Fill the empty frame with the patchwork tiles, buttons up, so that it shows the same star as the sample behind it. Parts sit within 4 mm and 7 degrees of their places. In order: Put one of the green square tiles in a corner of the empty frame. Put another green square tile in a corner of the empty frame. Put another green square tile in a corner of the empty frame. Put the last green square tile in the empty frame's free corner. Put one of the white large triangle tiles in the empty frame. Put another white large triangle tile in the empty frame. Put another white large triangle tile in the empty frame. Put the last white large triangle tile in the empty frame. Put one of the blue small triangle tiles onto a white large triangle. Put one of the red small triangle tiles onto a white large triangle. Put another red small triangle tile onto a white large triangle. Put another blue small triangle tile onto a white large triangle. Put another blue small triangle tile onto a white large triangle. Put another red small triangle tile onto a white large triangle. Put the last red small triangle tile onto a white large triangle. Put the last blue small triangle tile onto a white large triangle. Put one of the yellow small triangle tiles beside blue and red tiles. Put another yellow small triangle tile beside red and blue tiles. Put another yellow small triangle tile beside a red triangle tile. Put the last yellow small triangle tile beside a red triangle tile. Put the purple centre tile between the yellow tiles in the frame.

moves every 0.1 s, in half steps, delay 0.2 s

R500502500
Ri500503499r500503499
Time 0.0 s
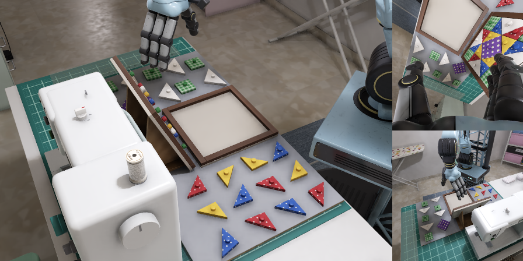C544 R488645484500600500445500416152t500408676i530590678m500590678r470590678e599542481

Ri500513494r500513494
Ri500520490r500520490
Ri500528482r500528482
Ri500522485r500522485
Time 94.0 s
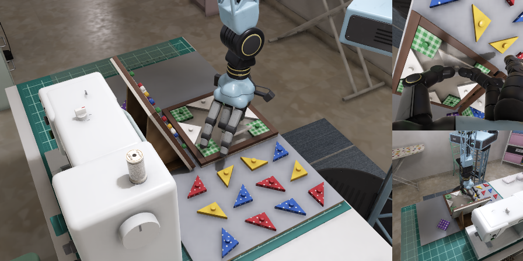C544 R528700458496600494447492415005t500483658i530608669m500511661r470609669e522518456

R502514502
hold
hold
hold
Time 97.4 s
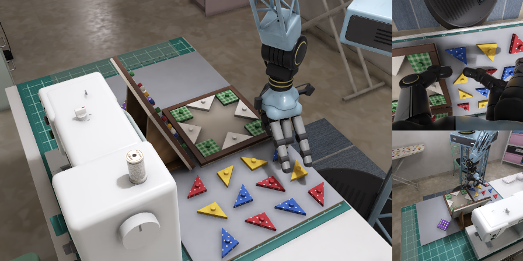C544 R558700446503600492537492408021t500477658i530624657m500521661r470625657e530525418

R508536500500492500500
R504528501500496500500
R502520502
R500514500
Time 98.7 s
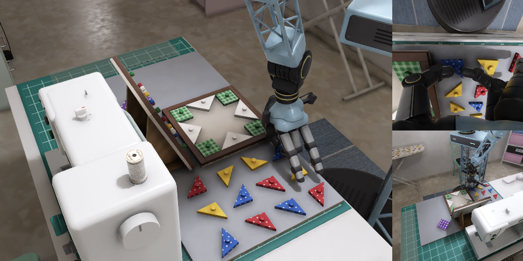C544 R561709446504600493545492411011t500481658i530625657m500516660r470625657e529536411

Rt500503500m500495500
Rt500499500m500499500
Rt500501498i500496503m500497497r500497503
Ri500493506m500497497r500494505
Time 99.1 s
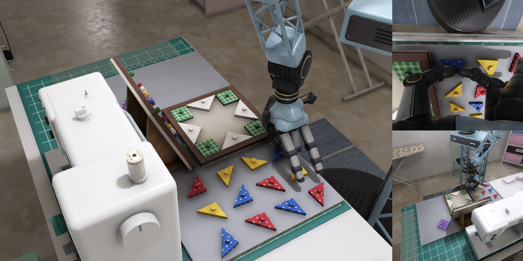C544 R561708446504600493545492411006t500483659i530625657m500512661r470625657e530536411

Rt500503499i500493506m500496498r500493506
R500508500t500503499i500494505r500494505
R500506500i500492506r500494505
R500500500i500492506
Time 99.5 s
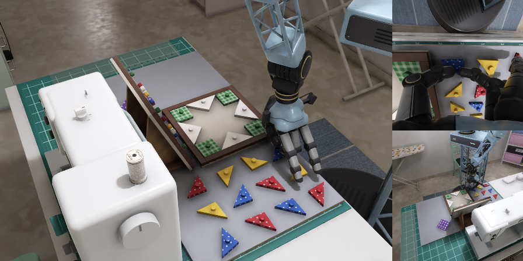C544 R561708446504600493545492411006t500483658i530617663m500512660r470618663e529536411

R500492502
R493482504i500495503r500500499
R479474507
R456472514
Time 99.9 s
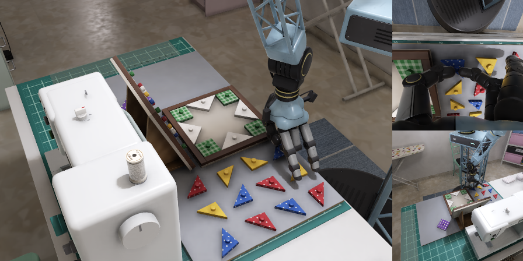C544 R560704446504600493545492411006t500483658i530609669m500512660r470613667e530532412

R433474521
R411484525500502500500
R395494525e478452615
R396504523e477468611
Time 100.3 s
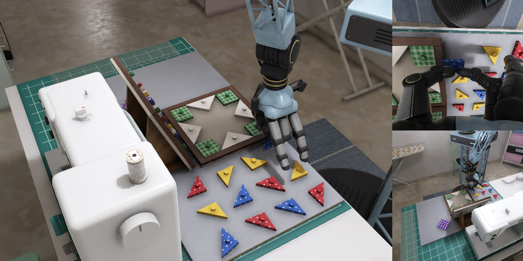C544 R548698449503600493545492411005t500483658i530608669m500512660r470610669e529520427

R408506520e480478607
R420508517500502500500e483484610
R428506516e485490618
R432508517e486496622
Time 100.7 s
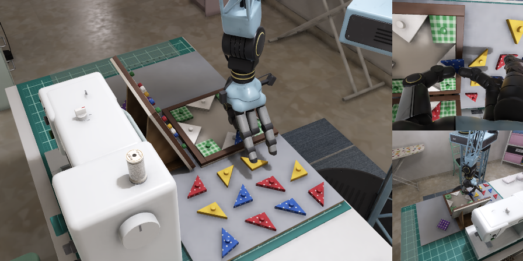C544 R530698454504600493544492411005t500483658i530608669m500512660r470610669e525514449

R439510519498502500500
R441512519
R443516519
R444520516e495526597
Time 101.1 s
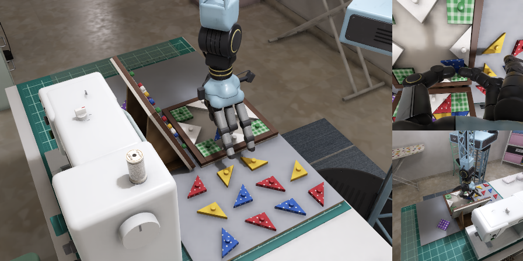C544 R517698457504600493543492410005t500483658i530608669m500512660r470610669e523515473

R457526511e493530571
R471526508
R486526503
R492524502
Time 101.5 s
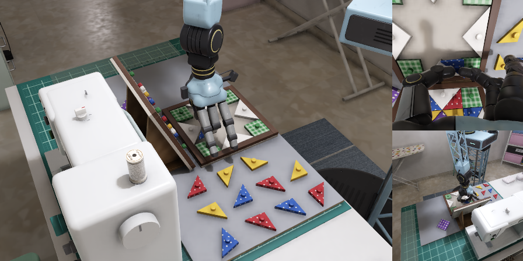C544 R508700460504600493543492410005t500483658i530608669m500512660r470610669e521520488

hold
hold
hold
hold
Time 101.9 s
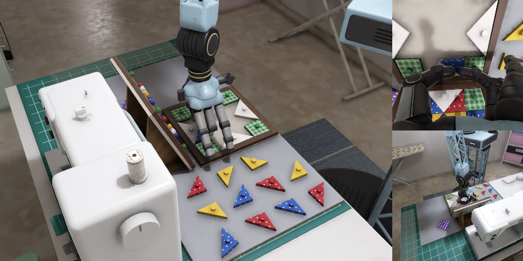C544 R507702460503600493543492410005t500483658i530608669m500512660r470610669e521522488

R500516500500506500500
R502520500500512500500
R502524500500510500500
R502524500
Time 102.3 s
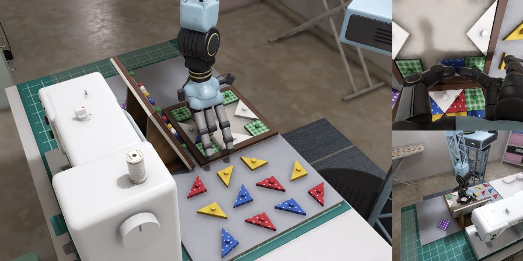C544 R507703460503600492538492408005t500483658i530608669m500512660r470610669e520522487

R500524500
R497520497
R495518495
R497516497
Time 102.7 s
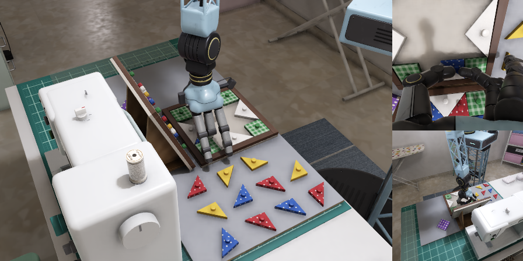C544 R507706460503600492538492408005t500483658i530608669m500512660r470610669e519525484

R500514500
R500512500
hold
hold
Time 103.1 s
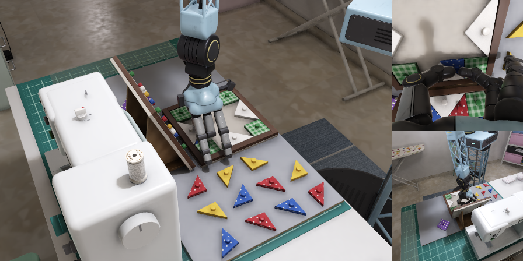C544 R507706460503600492538492408006t500483658i530608669m500512660r470610669e519525484

Rt500502499r500504497
Rt500501500m500499500r500502499
R500508500t500499500m500501500r500501500
R500504500
R500496500t500498500m500502500
R502488498t500496500i500506496m500505500r500505496
